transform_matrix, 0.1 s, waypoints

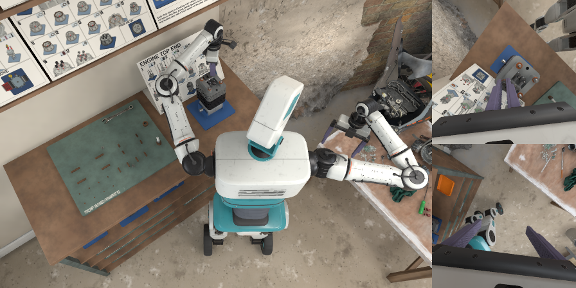R 196 -388 179, -18 10 -98, -50 -87 0, 128. L 554 168 261, 0 0 -100, -99 10 0, 12. Base. Camera -430 190 1465, 45 -2 -89, -1 -100 2
right matrix: 0.849 -0.499 -0.177 0.196 -0.488 -0.867 0.102 -0.388 -0.204 0.000 -0.979 0.179; gripper: 0.128
left matrix: -0.103 -0.995 -0.001 0.554 -0.995 0.103 0.000 0.168 0.000 0.001 -1.000 0.261; gripper: 0.012
base: 0.000 0.000 0.000

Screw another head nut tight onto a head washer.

right matrix: 0.844 -0.505 -0.178 0.195 -0.495 -0.863 0.103 -0.388 -0.206 0.001 -0.979 0.179
left matrix: -0.164 -0.987 -0.001 0.554 -0.987 0.164 0.000 0.169 0.000 0.001 -1.000 0.262; gripper: 0.000
